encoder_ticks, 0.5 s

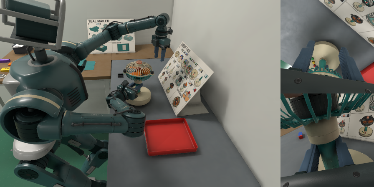R joints 80 -3 -114 104 -24 -66 -67, 410 222 105, 69 73 -2, 73 -69 -2, 29. L joints 106 43 -87 70 97 -108 57, 540 307 230, -1 1 -100, 47 -88 -1, 46. Torso joints 305. Base. Camera 332 -642 673, 8 80 -59, 100 -10 1
2955,2019,750,3233,1772,1294,1280,29,3257,2536,1057,2847,3148,822,2695,46,305,0,0,2048

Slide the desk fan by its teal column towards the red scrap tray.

2923,2069,762,3296,1800,1076,1228,1,3256,2539,1057,2852,3148,824,2697,46,306,0,0,2048
